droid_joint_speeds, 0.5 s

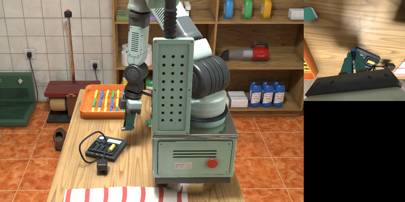R joints -36 43 9 138 -27 -5 -39, 212 215 80, -5 15 -99, -96 -29 0, 13. Camera -1176 155 914, 89 -2 -46, -2 -100 1

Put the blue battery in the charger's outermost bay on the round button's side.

[-0.32, 0.06, 0.17, -0.31, -0.40, 0.47, -0.41, 1.00]
